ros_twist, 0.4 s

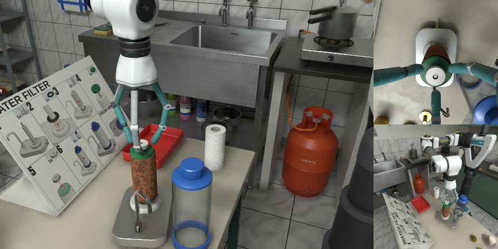R 510 98 208, 0 0 -100, -97 25 0, 44, tips 0 -28 200, 25 14 200, -24 14 200. Camera 229 685 618, 25 -83 -49, -96 -29 0

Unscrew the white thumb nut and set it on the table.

twist: {linear: {x: 0.000, y: -0.002, z: -0.005}, angular: {x: 0.00, y: 0.02, z: -0.69}}
gripper: {position: 0.043}
thumb: {thumb_x: 0.000, thumb_y: 0.000, thumb_z: 0.000}
index: {index_x: 0.000, index_y: 0.000, index_z: 0.000}
middle: {middle_x: 0.000, middle_y: 0.000, middle_z: 0.000}
